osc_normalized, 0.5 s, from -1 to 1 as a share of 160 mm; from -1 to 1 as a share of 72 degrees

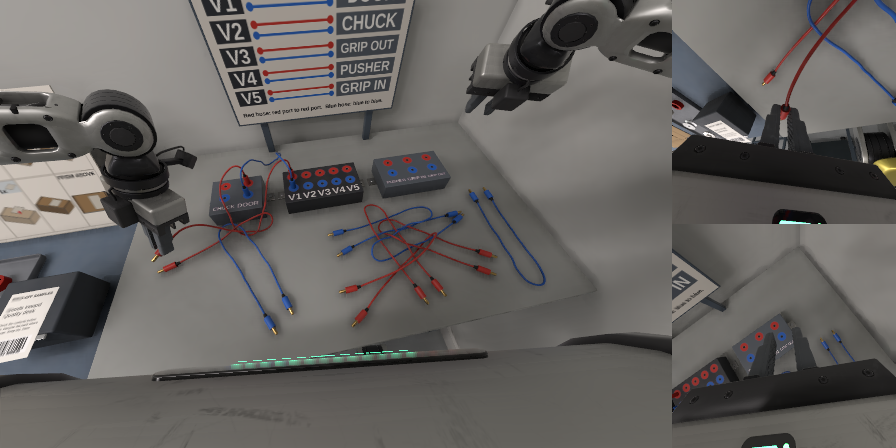R 509 -302 227, 55 -15 -82, -26 -97 0, 24. L 311 293 111, -27 27 -92, -57 -82 -8, 11. Base. Head -3 57. Camera 110 -4 464, 54 -3 -84, -6 -100 0

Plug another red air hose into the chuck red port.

[0.000, 0.000, 0.000, 0.000, 0.000, 0.000, 0.57, 0.484, -0.147, 0.148, -0.194, -0.331, 0.169, 1.00, 0.000, 0.000, 0.000, 0.000, 0.000]
